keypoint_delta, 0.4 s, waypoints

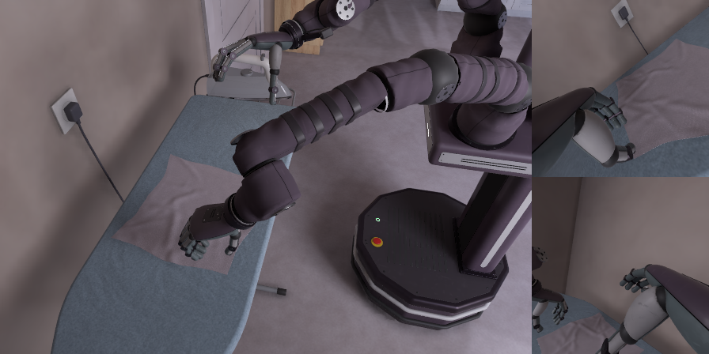R -43 480 754, -38 70 -61, -82 -55 -12, 114, tips 15 -24 137, 21 109 141, 4 109 141, -13 110 136, -28 111 118. L -108 682 477, -5 100 1, 97 5 -22, 35, tips 15 -17 140, 21 -67 140, 4 -67 140, -12 -68 136, -27 -70 121. Camera 1622, -1 71 71, 100 1 0

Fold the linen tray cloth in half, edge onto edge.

R478646442602497565562614545t500500500i500500500r500500500 L500500500t500500500i500500500r500500500l500500500
